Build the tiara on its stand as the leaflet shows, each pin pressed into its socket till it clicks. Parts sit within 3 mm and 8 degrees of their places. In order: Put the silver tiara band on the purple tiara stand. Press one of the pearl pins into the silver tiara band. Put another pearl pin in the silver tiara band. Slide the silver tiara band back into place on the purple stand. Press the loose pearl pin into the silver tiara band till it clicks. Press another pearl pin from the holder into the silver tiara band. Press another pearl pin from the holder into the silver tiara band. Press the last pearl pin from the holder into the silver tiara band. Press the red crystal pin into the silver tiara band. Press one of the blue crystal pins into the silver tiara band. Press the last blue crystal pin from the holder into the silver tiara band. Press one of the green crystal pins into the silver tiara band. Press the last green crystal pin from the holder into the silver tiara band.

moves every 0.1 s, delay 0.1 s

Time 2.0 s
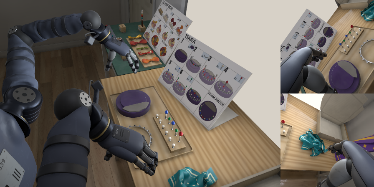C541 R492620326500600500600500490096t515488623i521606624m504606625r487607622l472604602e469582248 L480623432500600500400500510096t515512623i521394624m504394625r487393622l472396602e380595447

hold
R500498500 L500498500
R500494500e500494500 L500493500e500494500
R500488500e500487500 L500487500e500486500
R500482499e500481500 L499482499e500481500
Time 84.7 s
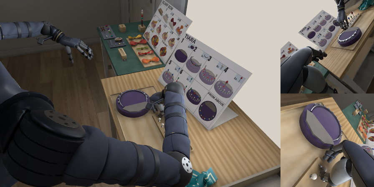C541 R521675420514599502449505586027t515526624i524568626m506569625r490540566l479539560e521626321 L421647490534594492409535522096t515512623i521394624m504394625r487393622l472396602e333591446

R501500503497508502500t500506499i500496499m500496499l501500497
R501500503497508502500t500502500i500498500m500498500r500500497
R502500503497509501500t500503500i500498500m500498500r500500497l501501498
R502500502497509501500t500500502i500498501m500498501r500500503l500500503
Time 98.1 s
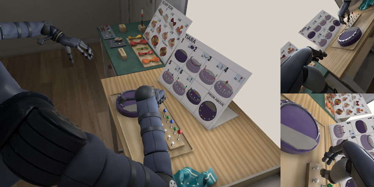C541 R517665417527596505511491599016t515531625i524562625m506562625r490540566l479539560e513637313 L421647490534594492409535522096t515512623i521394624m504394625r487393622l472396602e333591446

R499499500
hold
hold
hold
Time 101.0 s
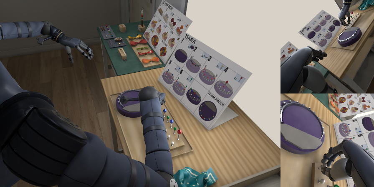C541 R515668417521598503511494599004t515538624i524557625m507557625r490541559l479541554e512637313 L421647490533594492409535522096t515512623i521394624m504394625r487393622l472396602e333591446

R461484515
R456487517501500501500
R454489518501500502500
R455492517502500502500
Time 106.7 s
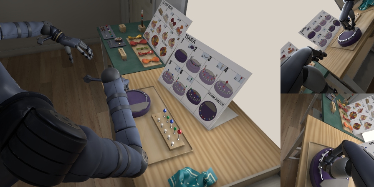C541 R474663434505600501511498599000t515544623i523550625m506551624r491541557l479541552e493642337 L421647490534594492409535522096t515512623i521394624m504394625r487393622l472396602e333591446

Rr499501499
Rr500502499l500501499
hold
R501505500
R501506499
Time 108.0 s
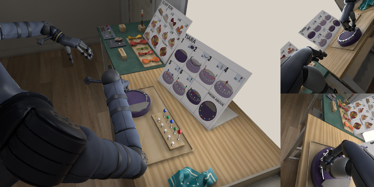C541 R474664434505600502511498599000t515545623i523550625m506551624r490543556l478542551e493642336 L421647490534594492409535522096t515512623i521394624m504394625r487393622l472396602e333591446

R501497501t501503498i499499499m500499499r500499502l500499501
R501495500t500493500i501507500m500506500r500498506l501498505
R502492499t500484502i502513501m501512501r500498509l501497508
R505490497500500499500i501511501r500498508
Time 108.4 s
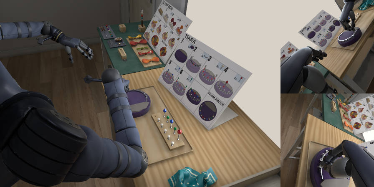C541 R474663434505600501511499599000t515547622i523551624m506551624r490542558l478541552e493642337 L421647490534594492409535522096t515512623i521394624m504394625r487393622l472396602e333591446

R516493492500499497500t500491501l500499504
R528498485500498495500i499502500
R537501479501498493500
R542503476501498492500
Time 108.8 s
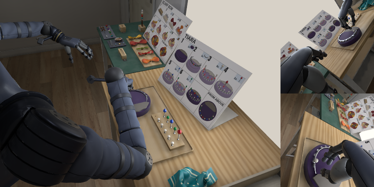C541 R481661430510600501510498600015t515532624i524562625m507562625r490540566l479539559e498641334 L421647490534594492409535522096t515512623i521394624m504394625r487393622l472396602e333591446

R544504475500498492500
R544505475500498491500
R543506476500498491500
R541506477500498492500
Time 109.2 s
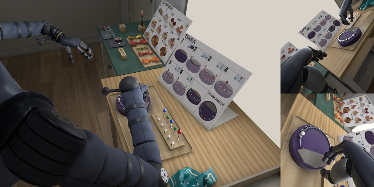C541 R500662419522597502506496600015t515532624i524562625m507562625r490540566l479539559e508639320 L421647490534594492409535522096t515512623i521394624m504394625r487393622l472396602e333591446

R536504480501499493500
R529504484501499495500
R519503489500499496500
R512501493e508494491
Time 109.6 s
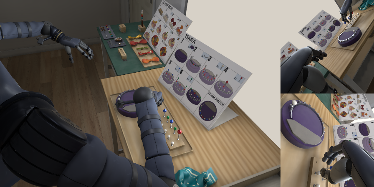C541 R516664411532595504503495600015t515532624i524562625m507562625r490540566l479539559e514636308 L421647490534594492409535522096t515512623i521394624m504394625r487393622l472396602e333591446

R506500497
R502500499500500499500
hold
hold
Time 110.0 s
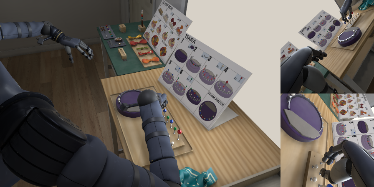C541 R520664409535594504503495600015t515532624i524562625m507562625r490540566l479539559e516634305 L421647490534594492409535522096t515512623i521394624m504394625r487393622l472396602e333591446

R500506500
R501512500
R501515500
R500515500
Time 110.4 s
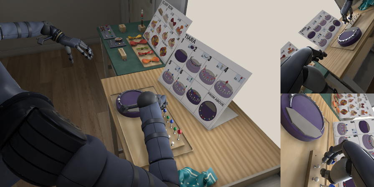C541 R520667409535594504503495600015t515532624i524562625m507562625r490540566l479539559e516635305 L421647490534594492409535522096t515512623i521394624m504394625r487393622l472396602e333591446

R499513499
R500509499
R501505500
hold
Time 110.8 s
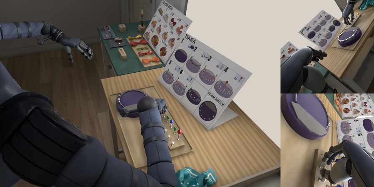C541 R520673408535594504503495600015t515532624i524562625m507562625r490540566l479539559e514636304 L421647490534594492409535522096t515512623i521394624m504394625r487393622l472396602e333591446

hold
Rt500504500i500496500m500496500
Rt500505500i500495500
Ri500495500m500496500
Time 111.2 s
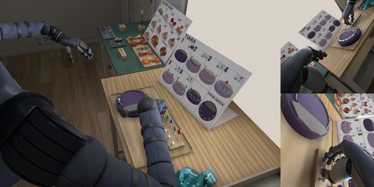C541 R520673409535594504503495600012t515533624i524560625m507560625r490540566l479539559e514637304 L421647490534594492409535522096t515512623i521394624m504394625r487393622l472396602e333591446

Rt500501500i500499500m500499500
Rt500505498i499497499m500498499r500501498l500501499
Rr500500497l500500497
Rt500505499m500498499r500500497
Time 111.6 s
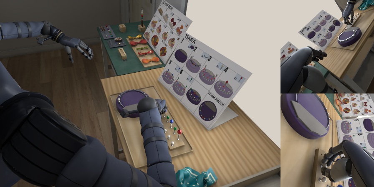C541 R520673409535594504503495600006t515537624i523557625m507558625r490540565l479539559e514637304 L421647490534594492409535522096t515512623i521394624m504394625r487393622l472396602e333591446

Rt500503499r500500497l500500497
Rr500500497
Rl500501498
Rr500501498
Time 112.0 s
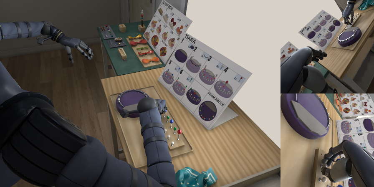C541 R520673409535594504503495600005t515537624i523557625m507557625r490540561l479539555e514637304 L421647490534594492409535522096t515512623i521394624m504394625r487393622l472396602e333591446

R500499499
R499494500
R498487501
R490483508
R479482516
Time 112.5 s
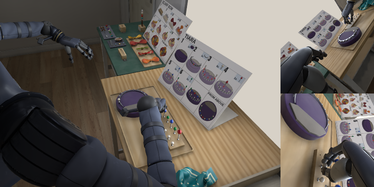C541 R520670409535594504503495600005t515537623i523557625m507557625r490541560l479540554e514636304 L421647490534594492409535522096t515512623i521394624m504394625r487393622l472396602e333591446

R469484524501500501500
R463486528
R461490530
R461491530501500499500
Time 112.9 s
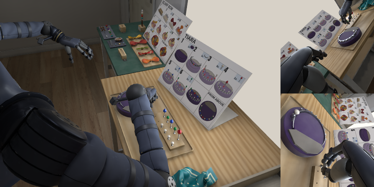C541 R508663418534594505503494600005t515537623i523557625m507557625r490541560l479540554e510639316 L421647490533594492409535522096t515512623i521394624m504394625r487393622l472396602e333591446

R461493530
R460494529501500500500
R461495529
R463497528501500500500
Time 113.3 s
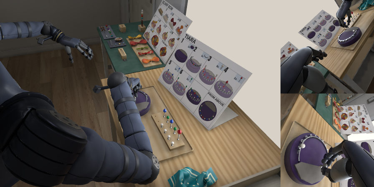C541 R490660432534594506503493600005t515537623i523557625m507557625r490541560l479540554e500640333 L421647490533594492409534522096t515512623i521394624m504394625r487393622l472396602e333591446

R468500524502500500500e481496525
R475502519
R484504513
R490505507
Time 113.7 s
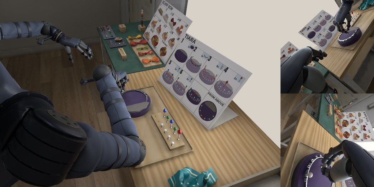C541 R476660443535594507503492600005t515537623i523557625m507557625r490541560l479540554e491639345 L421647490534594492409535522096t515512623i521394624m504394625r487393622l472396602e333591446

R495504503
R499503501
R500502500
R500502499
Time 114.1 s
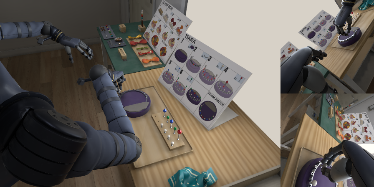C541 R474662445534594507503491600005t515537623i523557625m507557625r490541560l479540554e489639347 L421647490534594492409535522096t515512623i521394624m504394625r487393622l472396602e333591446

hold
hold
hold
R500502499502500501500
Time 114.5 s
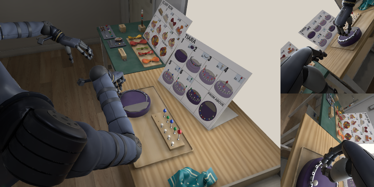C541 R474662445534594507503491600005t515537623i523557625m507557625r490541560l479540554e489639346 L421647490534594492409535522096t515512623i521394624m504394625r487393622l472396602e333591446

R500505499503500502500
R501505499
R501504500
R501504500
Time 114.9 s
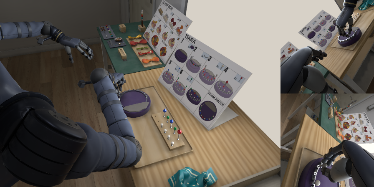C541 R474664445533594510503489599005t515537623i523557625m507557625r490541560l479540554e489640344 L421647490534594492409535522096t515512623i521394624m504394625r487393622l472396602e333591446

R501504500
R501503500
hold
R500501500
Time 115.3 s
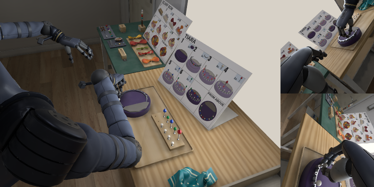C541 R474665445533594510503489599005t515537623i523557625m507557624r490541560l479540554e489640344 L421647490534594492409535522096t515512623i521394624m504394625r487393622l472396602e333591446

hold
Rt501505499i500497499m499497499r500501499l500501499
Rt501508498i500495498m499495498r500501498
R500501500t501506499i500496499m500497499
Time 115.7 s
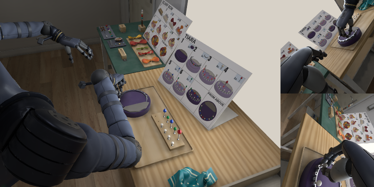C541 R474665445533594510503489599005t515537623i524557625m506557624r490542559l479540554e489640344 L421647490534594492409535522096t515512623i521394624m504394625r487393622l472396602e333591446

Rt500502500i499499500m500499500r500499500l500499500
Rt500499500i499502500m501501500r500499501l500499501
Rt500497500i500503500m500503500
Ri500503500r500500501
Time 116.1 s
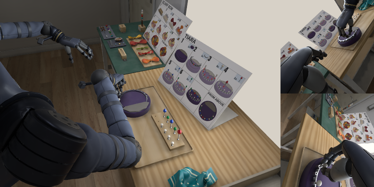C541 R474665445533594510503489599006t515536624i523557625m506558625r490541559l479540554e489640344 L421647490534594492409535522096t515512623i521394624m504394625r487393622l472396602e333591446

R501500500m500502500
Ri500502500r500500502l500500501
R500498500500500501500t500499500i500502500m500502500r500500503l500500502
R500496500499499504500t500498500r500501503
